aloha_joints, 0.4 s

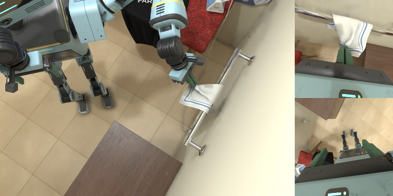R joints 141 1 -69 92 -57 108 -78, 294 54 1275, 0 0 -100, 0 -100 0, 110. L joints 46 123 -28 119 -99 60 69, 390 596 1133, 42 42 -80, 70 -72 -1, 3. Torso joints 455. Camera 653 351 1981, -28 6 -96, 23 97 0
[0.799, 2.140, -0.493, 2.079, -1.722, 1.041, 1.197, 0.02, 2.467, 0.026, -1.198, 1.603, -0.991, 1.884, -1.365, 1.00, 0.455]

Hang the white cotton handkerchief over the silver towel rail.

[0.696, 2.017, -0.510, 1.985, -1.760, 1.020, 1.168, 0.05, 2.467, 0.026, -1.198, 1.603, -0.991, 1.884, -1.365, 1.00, 0.455]
